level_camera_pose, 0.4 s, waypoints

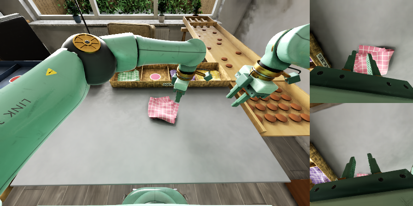R 314 318 268, -12 99 0, 1 0 -100, 34. L 116 374 332, -1 100 -3, -42 -3 -91, 30. Base. Head 0 52. Camera 1206, 0 78 62, 100 0 0
R579579317488599500501500400034 L529593333499600497458497409030 B500500500 E500500

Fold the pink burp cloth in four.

L529603332499600497462496408034
